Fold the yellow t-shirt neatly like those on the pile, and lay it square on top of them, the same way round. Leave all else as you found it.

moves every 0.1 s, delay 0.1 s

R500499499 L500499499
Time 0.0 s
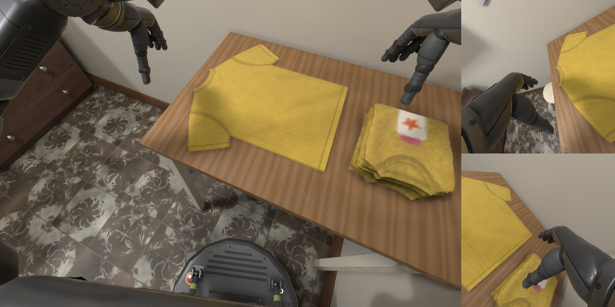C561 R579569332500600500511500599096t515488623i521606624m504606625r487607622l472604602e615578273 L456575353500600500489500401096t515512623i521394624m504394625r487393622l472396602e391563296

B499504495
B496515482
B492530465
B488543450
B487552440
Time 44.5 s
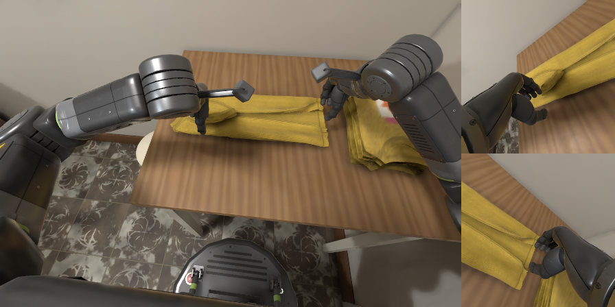C561 R560602341500600498511502599035t515522624i521572625m504572625r488573622l472575609e609590272 L482599329500600498505498400035t515478624i521428625m504428625r488427622l472426610e409578304

R497499511496500500500t500496500 L507499513496504500500i500497500r500497500e500483506
R497499511495500500500t500495500i500504500m500505500r500504500l500504500 L507499514496504500500t500504500i500496500m500496500r500496500l500496500e501486505
R498499511495500501500t500495500i500504500m500504500r500504500l500504500 L507501514495505499500t500504500i500496500m500496500r500496500l500496500e503492504
R499498511495500501500t500496500i500504500m500504500r500504500l501504500 L506502514495505499500t500504500i500496500m500496500r500496500l500496500
R500499511495500500500t501495500i500505500m500505500r500505500 L505502514495505500500t500505500i500495500m500496500r500495500l501496500
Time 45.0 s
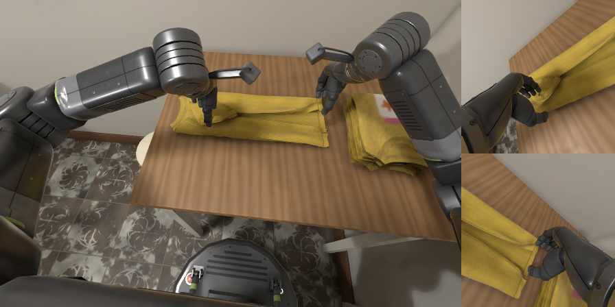C561 R559602348499599488511512599051t514514624i521580625m504580625r488580622l472582609e604588278 L486600338499599489497489401049t515485624i521421625m504421626r488421622l472418610e410571307

R499502510496500500500i500504500r500504500l500504500 L504502513496505500500l501497500
R500507509t500495500i500505500m500504500r500504500l500502500 L502506513498503500500t500505500i500495500m500496500r500495500l500496500
R501511506m500503500r500504500l500504500 L501511511499501500500m500496500
R501514503t500497500i500503500m500503500 L500516507t501504500i500496500m501496500r500496500l500497499
R500514501 L500518504
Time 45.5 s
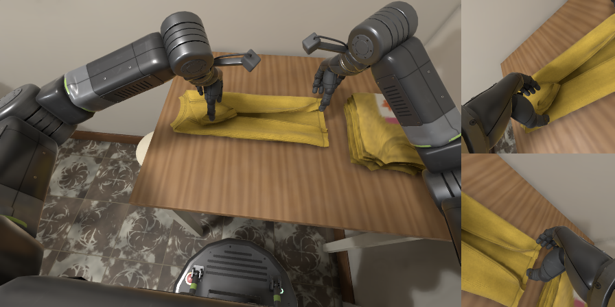C561 R559604353498598482511518598064t515507624i521587625m504586625r488587622l472588609e601587281 L488603345498598482490482402062t514492624i521414626m503415625r488414622l472411609e412571308

R500511500 L500516501
R499508497 L501510496t500501500m500499500
R499503492 L501503490
R499499489 L501499487
R499499488 L502499486
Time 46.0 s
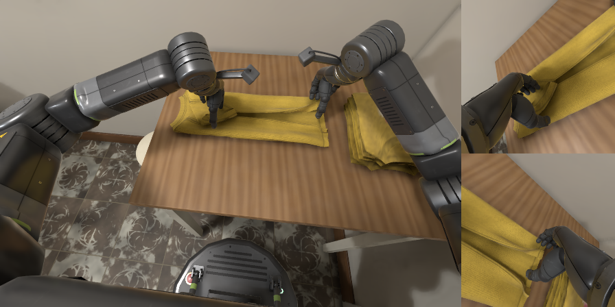C561 R559610352498598482511518598067t515506624i521588625m504588625r488588622l472590609e601590279 L488610344498598482490482402067t515494624i521412626m504412625r487411622l473413610e412575307

R498500488 L503500486
R499500488 L503499486
R499499488 L502499486
R498499488 L502499485
R498499489 L502499486
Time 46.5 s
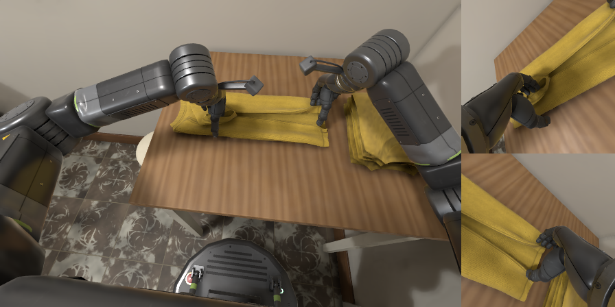C561 R558611346498598483511517598067t515506624i521588625m504588625r488588622l472590609e603591276 L490611337498598483490482402067t515494624i521412626m504412625r487411622l473413610e412576306

R499499489 L502499486
R499500488e506499495 L503499486e501499501
R499500488 L502499486
R498499489 L502498486
R498499489 L502499486
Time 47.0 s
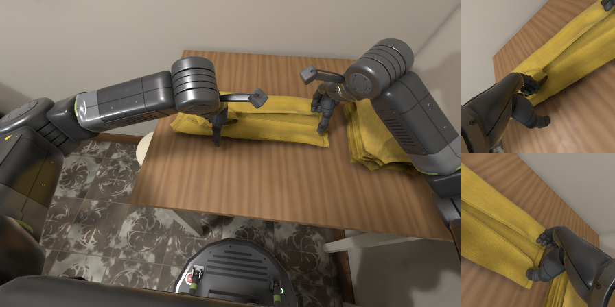C561 R558611340498598483511517598067t515506624i521588625m504588625r488588622l472590609e606592273 L491611330498598483490483402068t515494624i521412626m504412625r488411622l473413610e412577306

R499497489 L502497487
R499494489 L500493488
R499489491 L499488491e500492503
R498484493 L499484493e498482506
R499481496e506485506 L499482496e498476507
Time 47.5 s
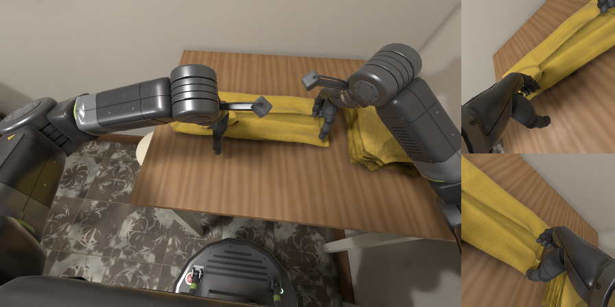C561 R557609335498598483511517598067t515506624i521588625m504588625r488588622l472590609e607592271 L492608323498598482490482402068t515494624i521412626m504412625r488411622l473413610e413576307

R499480498e509478507 L499481498e498475506
R500484499e507482506 L500484499e498480504
L500492499
R500498499
hold
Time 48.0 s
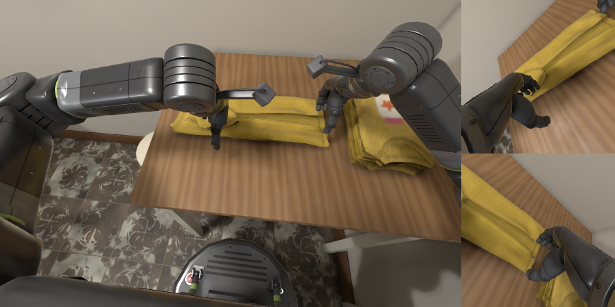C561 R557601334498598483511517598067t515506624i521588625m504588625r488588622l472590609e610585274 L492601323498598482490482402068t515494624i521412626m504412625r488411622l473413610e413566310

hold
B501499505
B504497519
B507495537
B510493550
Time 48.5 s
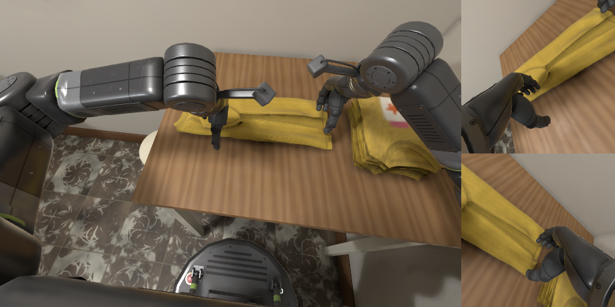C560 R557601334498598483511517598067t515506624i521588625m504588625r488588622l472590609e610585275 L492601323498598483490482402068t515494624i521412626m504412625r488411622l473413610e413566310

B511492553
B509493546
B506495531
hold
hold
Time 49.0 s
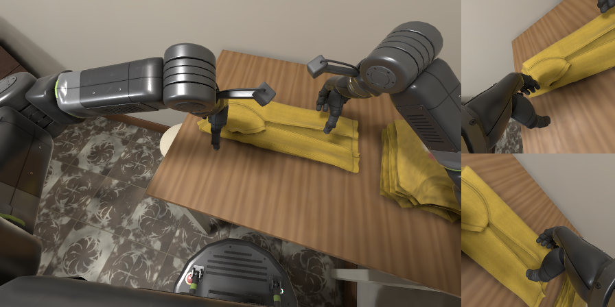C561 R557601334498598482511518598067t515506624i521588625m504588625r488588622l472590609e610585273 L491601322498598482490482402068t515494624i521412626m504412625r488411622l473413610e413566310

hold
hold
hold
R502499500500497500500 L506499499500504500500t500499500r500501500l499497499
R505498499501495500500t500501500i500499500m500499500r500499500l500499500 L511498498501508499500t500498500i500502500m500502500r500502500l499498499
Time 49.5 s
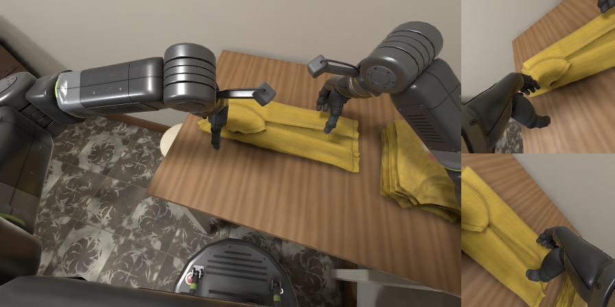C561 R557601334499598482510518598067t515506624i521588625m504588625r488588622l472590609e610585274 L492601323498598482489482402067t515494624i521412626m504412625r488411622l473413610e413566310

R507498499501493500500 L515497498502510499500t500495500m500501500
R507499499501492500500t500502500m500500501r500498500 L516497498502511499500t500498500m500502500
R508499500502492501500t500501500i500499500m500499500r500499500 L519497497502513499500t500497500i500501500r500501500l499498499
R508499500502491501500t500502500i500498500m500498500r500499500l500499500 L520498497502513499500t500499500i500502500m500503500r500502500
R508499500501490500500t500505500i500497500r500499500 L521498497502514499500t500496500m500501500l499498499
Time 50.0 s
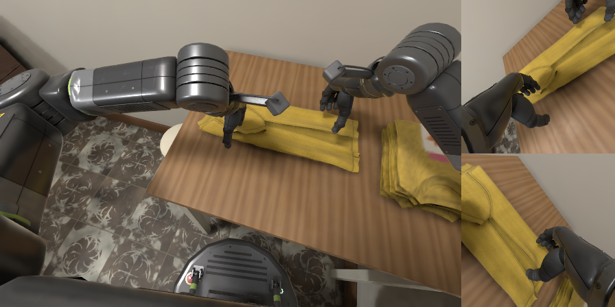C561 R561601334500599485496515599064t515507624i521587625m504587625r488587622l473589609e614584270 L501600322496599486469485406062t515491624i521414626m504414625r488414622l473415610e417566312

R508500500501490500500t500502500m500498500r500498500l500498500 L523498497501516499500t500499500m500502500r500502500l499496499
R509499500502489501500l500499500 L524498496502516498500t500497500i500501500r500502500l499499499
R509499501502489501500t499500500i500499500m500498500r500498500l500499500 L525499496502516498500t500493500i500504500m500503500r500503500l500501499
R509499501502489500500t500501500 L526499495502517498500t500499500i499500500m500501500l500499499
R509500500502488500500i500498500m500498500r500498500l500498500 L526498496502518498500t500495500i500503500m500503500r500503500l499500498e515498504
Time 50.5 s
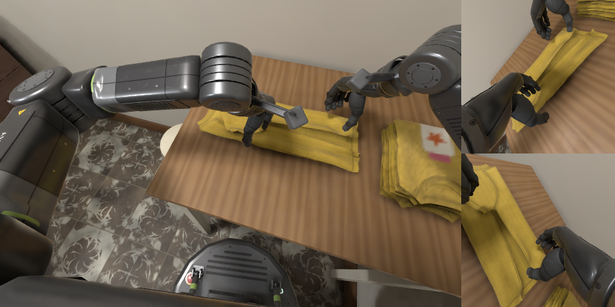C561 R566601335502599488476513596059t515510624i521584625m504584625r488584622l473586609e618583265 L514600321494599490442489419052t515485624i521418626m504417626r488417622l473418611e425566314

R508500500502488501500t500505500i500497500m500499500 L527498496502519498500t500502500l499493498e516497504
R508499500501488501500t500502500i500498500m500498500r500498500l500498500 L528499495502519498500t500497500i500502500m500501500r500502500l499500498
R508499501502487500500t500505500i500498500 L529499494502518498500t500492499i500504499m500502499l500502499
R507500501502487500500t500501500m500498500r500498500l500499500 L529500495502517498500t499500500i500503500m500503500r500502500l500501500
R507500501502488501500t500503500i500498500l500499500 L528500495501516498500l500502500
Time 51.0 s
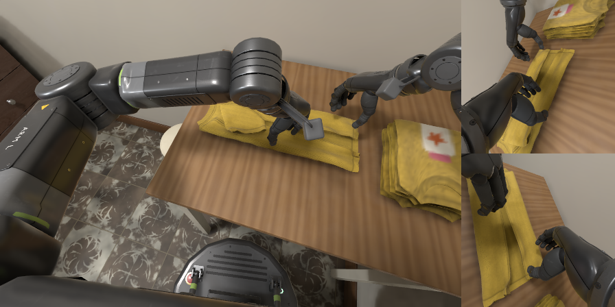C561 R571602336504600492454509588052t515514624i521581625m504582625r488582622l473584609e621582260 L530599319494600496417493444044t515480624i521421625m504420625r488420622l472418609e434566316

R507500500502488501500t500499500m500498500r500498500l500498500 L528501495500516498500t500504500r500502500l500503500
R506500500502487501500t500503500i500498500 L528502495500516498500t500501500
R505500501501486501500t500501500i500498500m500498500r500498500l500498500 L529503494501516498500i500501500
R505501501501487501500t500503500i500498500r500498500 L528503494501515498500t500495500i500503500m500502500r500501500l500501500
R504501501502487501500t500508499i500496499m500497499r500497500l500498500 L526503494500515498500t500499500i500502500r500501500l500501500
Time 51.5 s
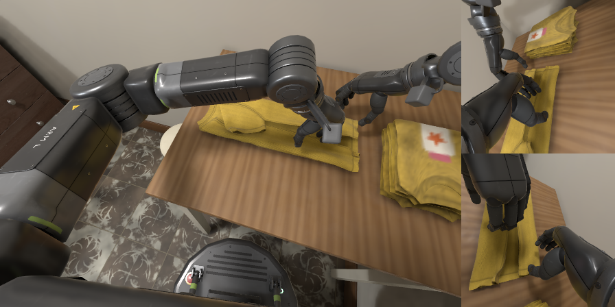C561 R575603337504600495433506574047t515516624i521578625m504579625r488579622l473581609e623581258 L546601316496600498404496472046t515484624i521423626m504422626r488422622l472420609e447567316

R504502501501487501500t500501500i500499500m500499500r500498500 L525504494500515498500t500496500i500503500
R504502501501487502500t500505500i500496500m500497500r500498500l500498500 L525504494501514498500t500501500i500501500r500501500l500501500
R503502501501488502500t500498500i500501500m500501500 L524504495501513498500e523498496
R503502500501489501500t500498500i500499500m500498500r500498500l500498500 L522504495500512498500t500501500m500501500r500502500l500501500e521493497
R502502500501490501500 L520503495500511498500l500501500e520489498
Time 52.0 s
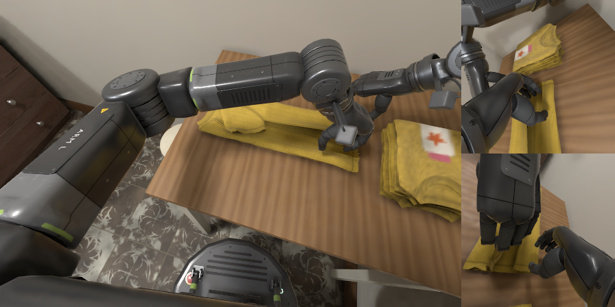C561 R577605338501600498417502556040t515521624i521575625m504577625r488576622l472578609e622582259 L561604314498600499400498498042t515482624i521425626m504424626r488423622l472422609e459568315

R502502500501491501500t500499500 L519503495500510499500i500501500l500501500e519489498
R502501501501492501500t500503500m500501500 L517502496501510499500t500499500m500501500l500501500e518488497
R501501500501493501500t500508499i500497500m500499500 L514502497501508499500e515490497
Rt500501500i500499500m500499500 L508500498500504499500e509494498
Rt500497500 L501500498i500499500
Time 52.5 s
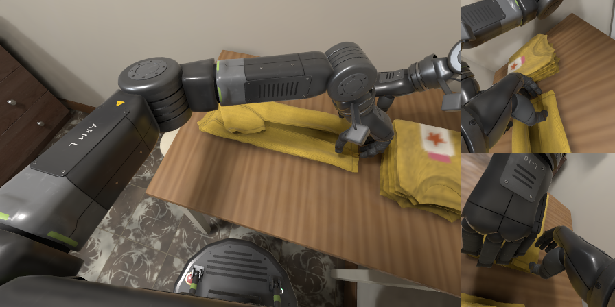C561 R578606338499600500410499543035t515524624i521573625m504575625r488575622l472577609e621582261 L570606312500600500401500516040t515481624i521426625m504425625r488425622l472423609e469562313

Ri500501500
hold
hold
hold
R499501500500499499500 L499501499500501500500
R499504500 L499504499
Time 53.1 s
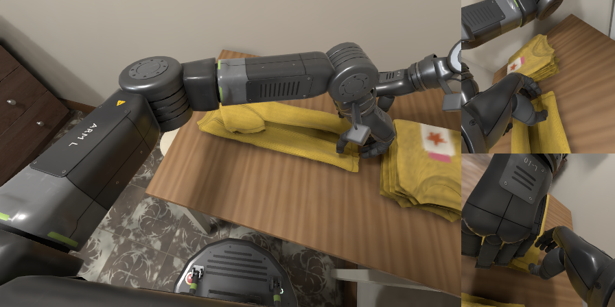C561 R578606338499600500410500543040t515519624i521574625m504575625r488575622l472577609e621582261 L570606312500600500401500516040t515481624i521425626m504426625r488425622l472423609e469562313

R499506500500499500500 L498506499501501500500
R499507500500498500500 L498507499501501499500
R498507500 L498508498500502499500
R498508500500498500500 L498508498500502500500
R498508499500498500500 L499507499500502500500
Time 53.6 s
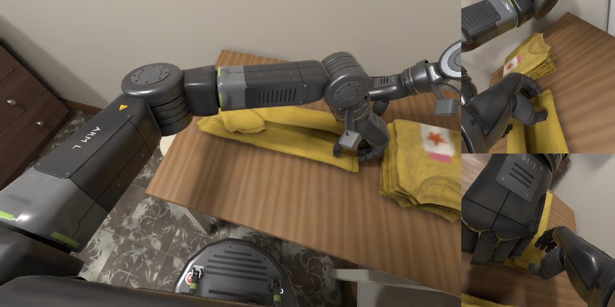C561 R578610339500600500408500540040t515519624i521574625m504575625r488575622l472577609e620584261 L570610312500600500402500519040t515481624i521425626m504426625r488425622l472423609e469564313

R498507499 L499507499
R499506500500499499500 L498506498500501500500
R499504500 L498505499500501500500
R498502499500499500500 L499502499
R499500499
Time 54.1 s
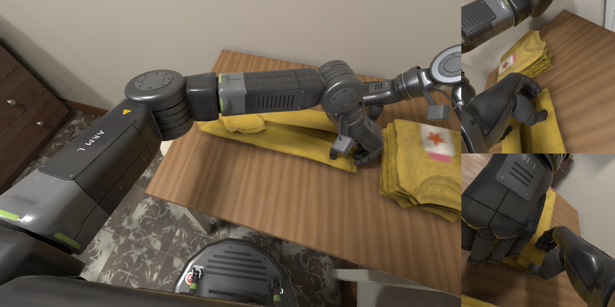C561 R578614339501600500408501538040t515519624i521574625m504575625r488575622l472577609e619585261 L570614312500600500402500521040t515481624i521425626m504426625r488425622l472423609e469567312

hold
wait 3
R498498499
hold
hold
hold
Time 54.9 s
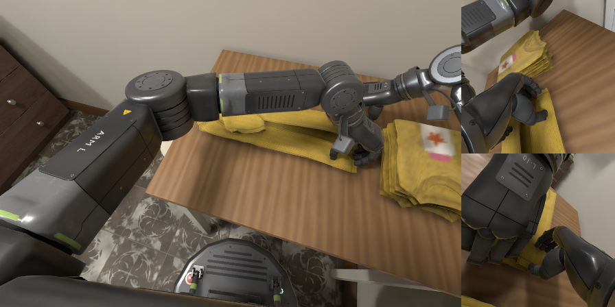C561 R578614339500600500407500538040t515519624i521574625m504575625r488575622l472577609e619585261 L570614311500600500402500521040t515481624i521425626m504426625r488425622l472423609e469567312

R499499500 L499500499
R499501500 L499501499
R499502499 L499501500
R499502499 L499501500
R499502499 L499501499m499500500
R499502499 L499501499
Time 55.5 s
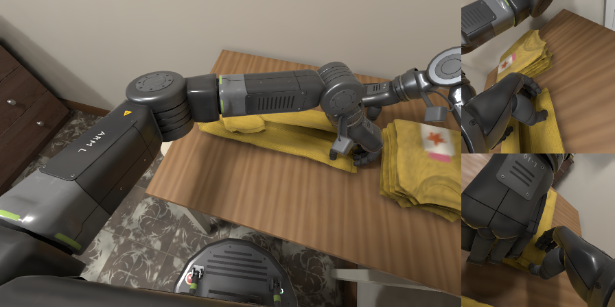C561 R578615339500600500407500538040t515519624i521574625m504575625r488575622l472577609e619586261 L570615312500600500402500521040t515481624i521425626m504426625r488425622l472423609e469567312

R499502499 L499501499
R499502499
R499502499t500500501 L499501500
L499502500
R499502500r500496500l500496500 L498502500t500497500i500502500m500501500r500505500l500505500
R498503500t501509499i500496500m500498500r500494500l500494500 L497502500t501489498i500506499m500502500r500506500l500506500
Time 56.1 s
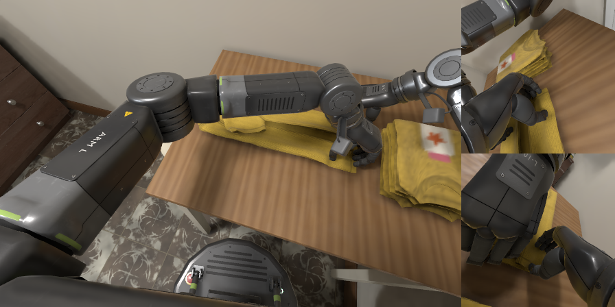C561 R578616339500600500407500538040t515519624i521574625m504574625r488575622l472577609e619586261 L570615312501600500402501521040t515481624i521425626m504426625r488425622l472423609e469568312

Rt501517497i500492499m500496500l500494500 Lt501482496i500510498m500505499l500505500
R497502500t502521495i500490498m500494499r500497500 L496502500t501481495i500510498m501506499r500504500l500503500
R497502500t501517495i500490498m500494499r500496500l500496500 Lt501487497i500508499m501506500r500504500l500503500
Rt501510497i500492499m500494499r500495500l500496500 L496501500i500505499m500505500r500504500l500504500
R498501499l500496500 L496501500t500496499i500504499m500505500r500504500l500505500
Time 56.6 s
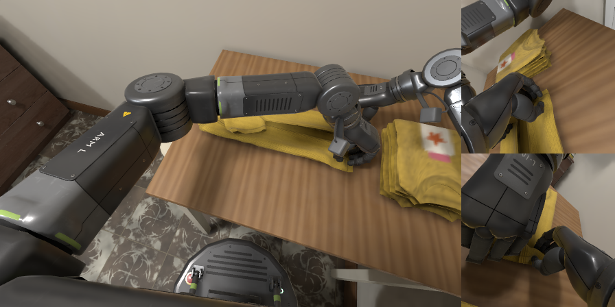C561 R577616340500600500407500538013t516538620i521564624m504568624r488568622l472570609e618586262 L569616312501600500402501521011t516460620i521437624m504432623r488433622l472430609e468568312

R498501499t500504499i499495499m500496500r500496500l500496500 L496502500t500496499i500504499m500505500r500504500l500505500
R497501500t500505499i499494499m500496500r500497500l500496500 L496502500
R497502500r500497500 Lt500497500i500503500m500503501r500503500l500503500
Rt500506499i500495499m500497500r500497500l500497500 L496502500t500496500i499504500r500503500
R498502500i500495499m500497500 L496502501t500496499m500503500l500502500
